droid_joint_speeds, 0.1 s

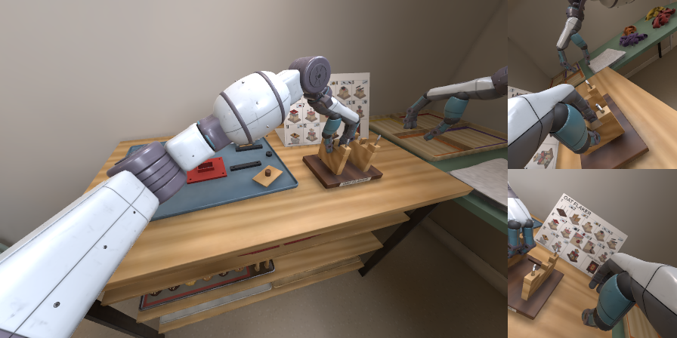R joints 110 88 -58 100 89 -63 7, 705 -590 166, 10 4 -99, 99 10 10, 47, tips 21 25 153, 30 91 154, 6 92 154. L joints 114 1 -64 79 80 -73 -11, 718 -329 108, -1 -7 -100, -11 99 -7, 12, tips 22 -41 153, 31 -72 155, 6 -73 154. Torso joints 282. Camera 263 -9 402, 78 -8 -62, -11 -99 0

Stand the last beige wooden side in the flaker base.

[0.00, 0.00, 0.00, 0.00, 0.00, 0.00, 0.00, 0.61, 0.000, 0.000, 0.000, 0.000, 0.000, 0.000, 0.000, 0.000, 0.000, -0.03, 0.01, -0.01, 0.01, -0.02, 0.02, -0.01, 1.00, 0.000, 0.000, 0.000, 0.000, 0.000, 0.000, 0.000, 0.000, 0.000, 0.000]
